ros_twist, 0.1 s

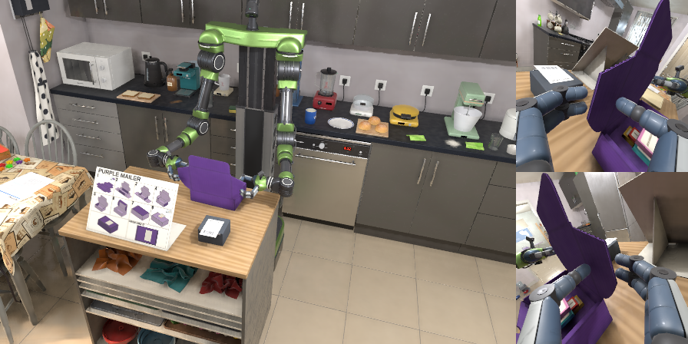R 619 -175 159, 68 72 -8, 69 -68 -27, 35, tips 0 -25 145, 12 27 146, -12 26 146. L 643 130 158, 61 -78 -9, -75 -61 26, 36, tips 0 27 129, 12 -26 131, -12 -26 131. Base. Camera 2192 637 1249, -82 -22 -52, -28 96 4

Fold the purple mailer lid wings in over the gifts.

right_twist: {linear: {x: 0.000, y: 0.000, z: 0.000}, angular: {x: 0.00, y: 0.00, z: 0.00}}
right_gripper: {position: 0.036}
right_thumb: {thumb_x: 0.000, thumb_y: 0.000, thumb_z: 0.000}
right_index: {index_x: 0.000, index_y: 0.000, index_z: 0.000}
right_middle: {middle_x: 0.000, middle_y: 0.000, middle_z: 0.000}
left_twist: {linear: {x: 0.000, y: 0.000, z: 0.000}, angular: {x: 0.00, y: 0.00, z: 0.00}}
left_gripper: {position: 0.036}
left_thumb: {thumb_x: 0.000, thumb_y: 0.000, thumb_z: 0.000}
left_index: {index_x: 0.000, index_y: 0.000, index_z: 0.000}
left_middle: {middle_x: 0.000, middle_y: 0.000, middle_z: 0.000}
cmd_vel: {linear: {x: 0.000, y: 0.000}, angular: {z: 0.00}}
